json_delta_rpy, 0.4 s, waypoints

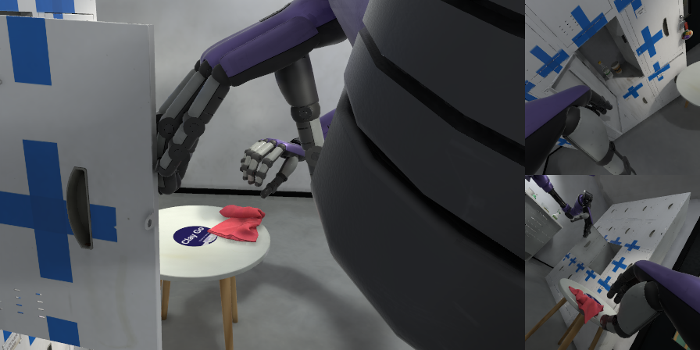R 586 -823 479, 52 56 -65, 43 49 76, 49, tips 26 45 217, 37 120 219, 7 120 219, -22 121 213, -48 124 191. L 662 3 815, 0 0 -100, -100 0 0, 168, tips 26 18 216, 37 -182 218, 7 -183 219, -22 -184 213, -49 -181 180. Camera 681 562 1010, -6 -94 -33, -100 5 6

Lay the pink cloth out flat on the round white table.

{"right": {"position": {"x": -35.2, "y": -5.1, "z": -46.7}, "rotation": {"roll": 5.0, "pitch": -3.4, "yaw": -5.8}, "grip": 0.30, "thumb": {"thumb_x": 0.1, "thumb_y": -0.3, "thumb_z": 0.0}, "index": {"index_x": 0.0, "index_y": 0.2, "index_z": 0.0}, "middle": {"middle_x": 0.0, "middle_y": 0.2, "middle_z": 0.0}, "little": {"little_x": 0.0, "little_y": 0.2, "little_z": 0.0}}, "left": {"position": {"x": 0.3, "y": 0.0, "z": -0.1}, "rotation": {"roll": 0.0, "pitch": -0.2, "yaw": 0.0}}}
